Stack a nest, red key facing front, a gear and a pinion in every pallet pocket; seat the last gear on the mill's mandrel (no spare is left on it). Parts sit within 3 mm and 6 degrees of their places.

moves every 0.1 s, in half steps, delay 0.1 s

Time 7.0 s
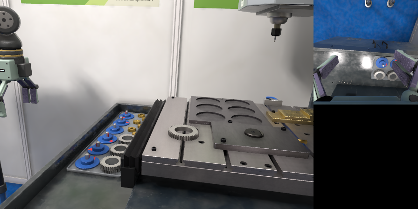C517 R401557416500600500508500600120e320519386

hold
R500496500
R500486500e500486500
R500472500e500470500
R500458500e500458500
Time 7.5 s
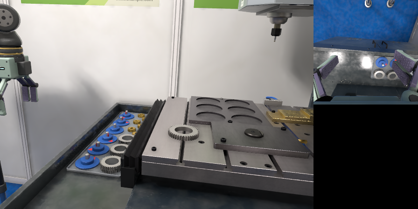C517 R401555416500600500508500600120e320518386

R500448500e501454502
R500452500e503458501
R500458500e502460499
R500456500e500458500
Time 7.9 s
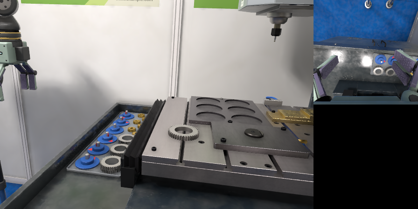C517 R401545416500600500508500600120e320509386

R500460500e500460500
R500462500e500460500
R500462500e500460500
R500462500e500460500
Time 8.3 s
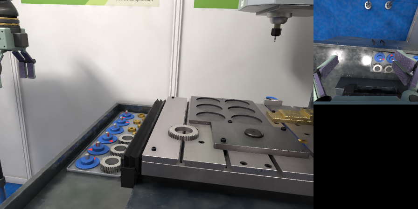C517 R401536416500600500508500600120e320500386

R500460500e500460500
R500460500e500460500
R500460500e500462500
R500466500e499462498
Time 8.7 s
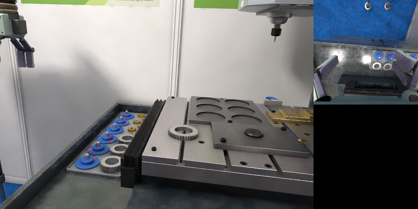C517 R401527416500600500508500600120e320492386

R500480500e499470498
hold
hold
hold
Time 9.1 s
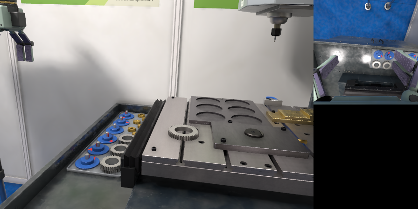C517 R401524416500600500508500600120e320486386

hold
hold
B503499499
B513496497
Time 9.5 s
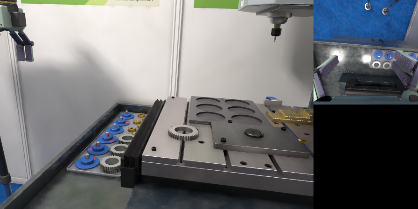C517 R401524416500600500508500600120e320486386

B527491493
B541487489
B551484486
B555483485
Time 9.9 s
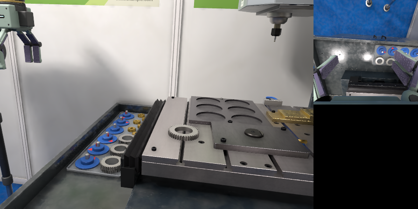C517 R412524408500600500511500599120e328486381

B551484486
B544486489
B533489491
B519494495
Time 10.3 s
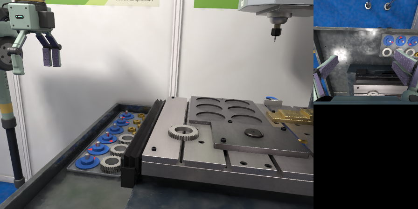C517 R430524395500600500515500599120e345486371

hold
hold
hold
hold
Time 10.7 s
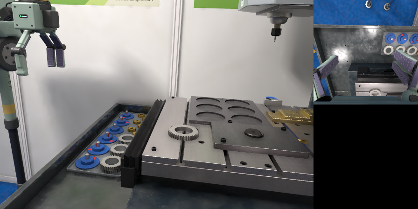C517 R432524393500600500515500599120e349486368

hold
hold
R510514520500502500460
R520528541500506500460
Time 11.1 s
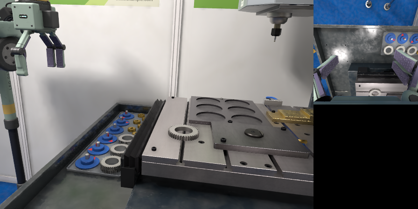C517 R432524394500600500515500599120e349486368

R529544564500512500460
R534554577500518500500e558492488
R537562584500522500500e577510479
R537566589502524499500e592528473
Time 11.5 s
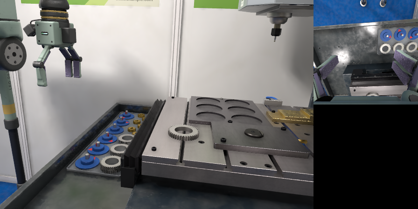C517 R439534408499600499525501597119e358484367

R533568590501524497460e595524480
R530570589501524497460e602530486
R526570589501524497460e602520497
R521572588502526499466
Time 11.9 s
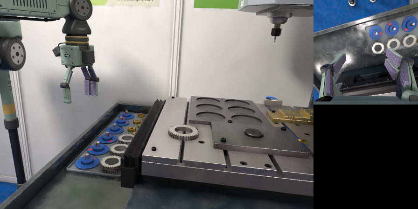C517 R446551429499600499544501590083e384489363

R514574587502526499500e601514510
R510578586501524497500e608536512
R503582585501524497500e607534521
R499582582502526499500
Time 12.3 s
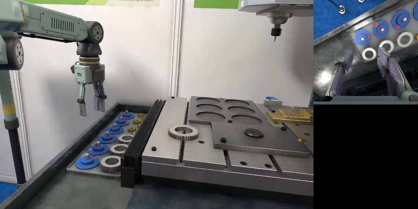C517 R448567447500600499560501580059e407493368

R496586579502526499500
R496590572501524497500
R495594560501522497500
R497592548502520499500
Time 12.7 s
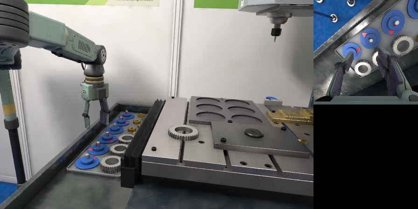C517 R447586462500600499573501568059e428499378

R500578532502512499500
R499558515502506499500
R498530505
hold
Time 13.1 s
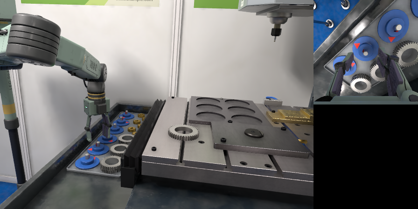C517 R446599466499600500577501563059e436506382

R500500500
hold
R502504499
R501520497
R503538497
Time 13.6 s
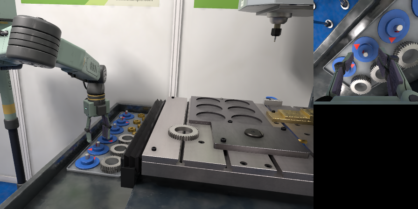C517 R447600466500600500577500563059e436508382

R501542497
R500536500
R500520500
R500510500
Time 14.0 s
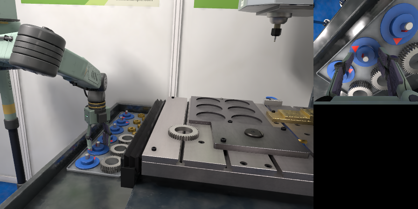C517 R447608466500600500577500563059e438513382

R500504500
hold
hold
R500500500500500500475
hold
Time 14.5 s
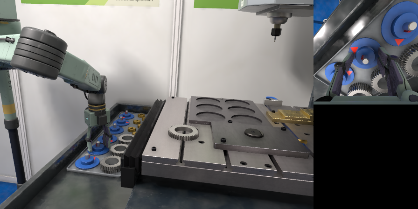C517 R447609466500600500577500563059e438513383

hold
hold
hold
hold
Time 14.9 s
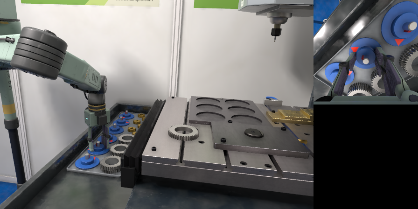C517 R447609466500600500577500563046e438513383

hold
hold
R500474500
R504446499
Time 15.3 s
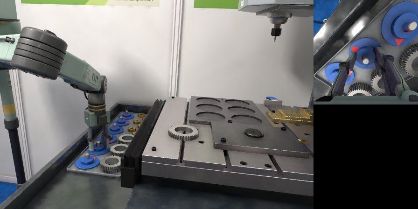C517 R447608466500600500577500563045e438513383

R518422495499502498500e481452490
R530406495499504498500e477452490
R544398492498506501500e476446494
R552396491498508501500
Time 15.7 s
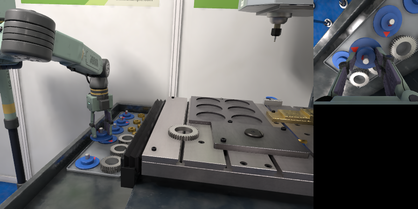C517 R451591465501600500579499562045e434504381

R557400491497510499500
R562402489497510499500
R572408487497510499500
R579418487499510498500e507494508
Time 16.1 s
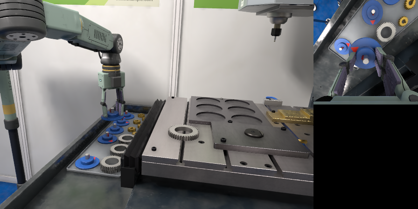C517 R463570463501600498583500556045e430493381

R592428484499512498500e521514511
R598444481497512499500e529510521
R607458482497510499500e534498532
R609466483497510497500
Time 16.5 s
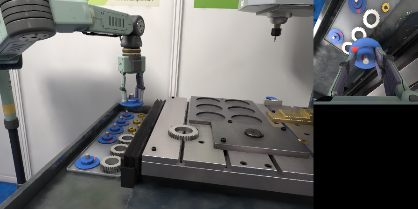C517 R483556459501600497587500549045e433493384

R614474479497510497500
R616480479497510497500
R614488479497510497500
R612494480497510497500
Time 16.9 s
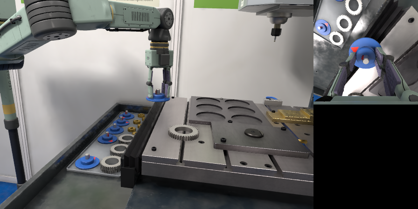C517 R507550456501600496590501543045e441493392

R617498481497510497500
R615502481497510497500
R615506481497508497500e550514584
R607506482499506496500e545514588
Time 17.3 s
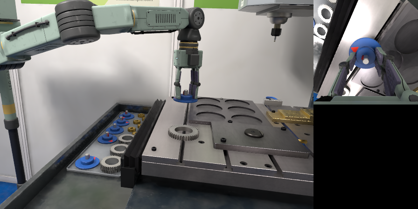C517 R531549452501600495593501536045e452496406

R584504485498504494500
R560504488
R532502494
R512502498
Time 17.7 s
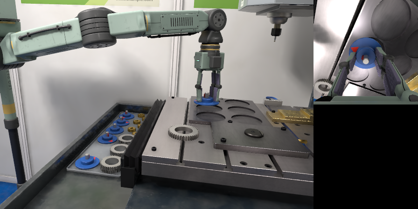C517 R547550449502600494594500534045e460499423

hold
hold
R507508497500502500500
R514516497499504503500
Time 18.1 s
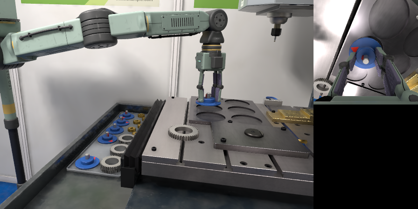C517 R547550449503600494594499534045e460499424

R510518498
R504514500
R498510501499500498500
R497510503
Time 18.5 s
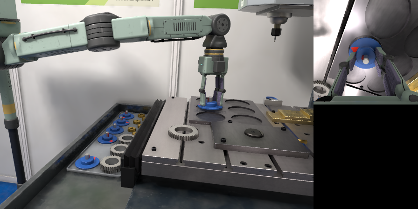C517 R549554449502600493595501532045e462502428

R499508503504500500500
R501506502510500503500
R501504497510500503500
R501504497508500503500
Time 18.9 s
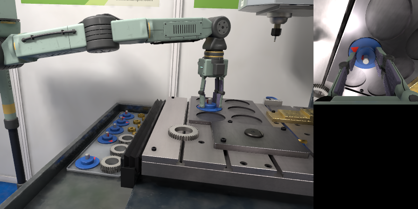C517 R549556449501600497595500532045e462503427

hold
hold
R500502500
hold
R499502498500500500514
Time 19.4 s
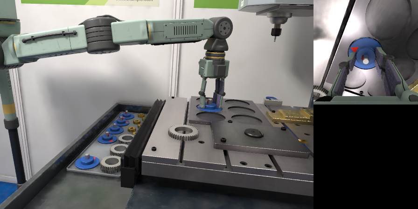C517 R549556449500600500595500532045e462504427

hold
hold
hold
R501500502
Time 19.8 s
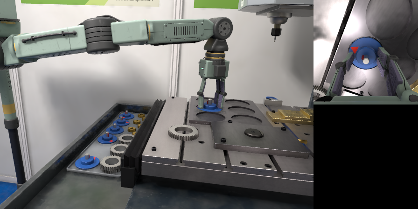C517 R549556448500600500595500532059e462504427

hold
hold
hold
R500476500
R496454500
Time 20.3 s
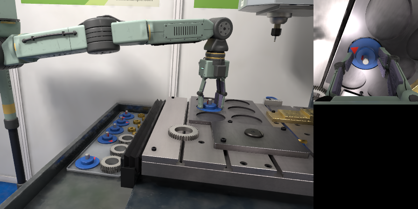C517 R549556449500600500595500532059e462504427

R470440499500506500500
R438446496498512501500
R411464492499520503500
R396486493499528503500
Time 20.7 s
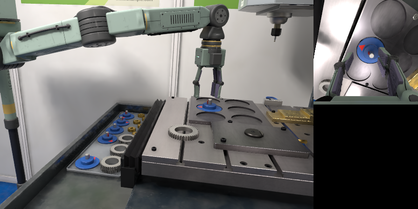C517 R543546448500600499596500528059e458497420

R388502494500532504500
R388506494498534505500
R390512493498534505500
R389514496498534505500
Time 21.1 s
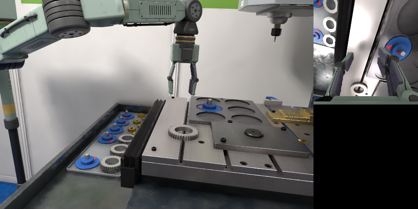C517 R520545447499600497600501507059e446491399

R388522494498534505500e443494441
R393526494498532505500e449510445
R395532494498534505500e450510449
R395538495497534503500
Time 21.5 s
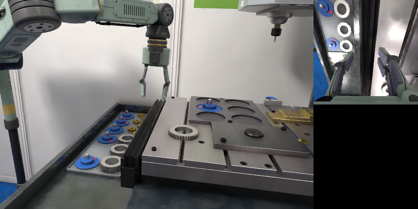C517 R497549445496600495599503483059e434489386

R399546494497534503500
R402554495497534503500e460534458
R408564495497534503500e464546458
R415570496497532503500
